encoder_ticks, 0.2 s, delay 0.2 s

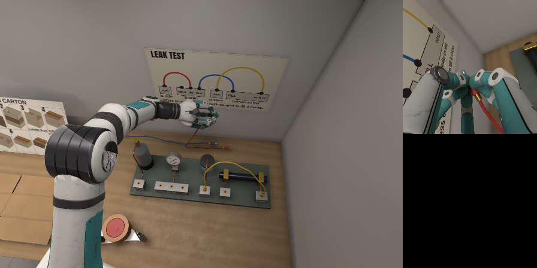R joints -15 47 88 -84 61 -50, 760 -42 325, 48 -77 -41, -21 35 -91, 15, tips 0 -13 143, 10 -3 142, 13 10 145, -13 9 144, -10 -4 142. Torso joints 788. Base. Camera 235 -199 1069, 49 19 -85, 37 -93 0
1881,2579,3054,1096,2744,1482,15,0,-13,143,10,-3,142,13,10,145,-13,9,144,-10,-4,142,788,0,0,2048

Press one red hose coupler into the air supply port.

1890,2514,3120,959,2769,1523,0,0,-11,143,8,-3,141,5,6,140,-4,6,140,-7,-2,140,788,0,0,2048
